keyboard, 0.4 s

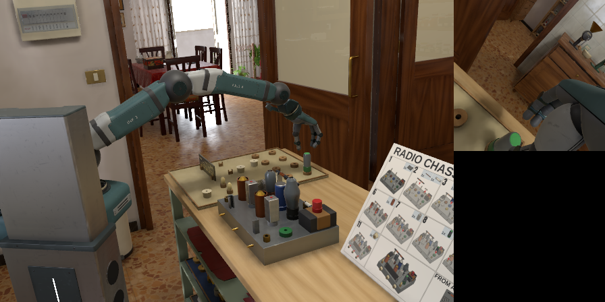R 248 482 1437, 0 100 0, 92 0 40, 42, tips 15 18 125, 21 76 125, 4 76 125. Base. Camera 1422, -3 32 95, 100 8 0

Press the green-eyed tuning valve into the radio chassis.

> a1 f19 s1
